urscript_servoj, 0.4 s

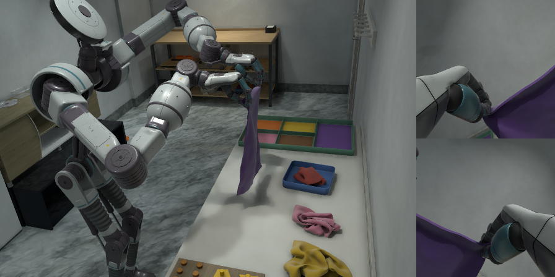R joints 81 38 -55 122 13 -91 64, 750 -100 484, 58 -4 -82, 81 -8 58, 0, tips 20 49 153, 31 64 155, 5 61 154. L joints 140 47 -124 118 34 -54 94, 771 143 477, 50 -4 -86, -86 7 -50, 0, tips 24 -58 151, 30 -67 153, 6 -61 154. Torso joints 533. Base. Camera 917 -1452 1024, -21 87 -45, 98 20 -7
servoj([1.4186, 0.6638, -0.9634, 2.1325, 0.2339, -1.5874, 1.1094]) # right
rq_move(255) # right
set_thumb([0.020, 0.049, 0.153]) # right
set_index([0.031, 0.064, 0.155]) # right
set_middle([0.005, 0.061, 0.154]) # right
servoj([2.4352, 0.8174, -2.1695, 2.0647, 0.5872, -0.9374, 1.6483]) # left
rq_move(255) # left
set_thumb([0.024, -0.058, 0.151]) # left
set_index([0.030, -0.067, 0.153]) # left
set_middle([0.006, -0.061, 0.154]) # left
set_torso([0.533])
set_base([0.000, 0.000, 0.0000])

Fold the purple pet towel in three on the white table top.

servoj([1.4222, 0.6627, -0.9648, 2.1304, 0.2391, -1.5897, 1.1007]) # right
set_thumb([0.025, 0.081, 0.138]) # right
set_index([0.028, 0.042, 0.145]) # right
set_middle([0.007, 0.050, 0.148]) # right
servoj([2.4325, 0.8209, -2.1697, 2.0644, 0.5887, -0.9296, 1.6456]) # left
set_thumb([0.025, -0.081, 0.140]) # left
set_index([0.030, -0.054, 0.146]) # left
set_middle([0.007, -0.053, 0.149]) # left
set_base([0.000, 0.000, 0.0001])
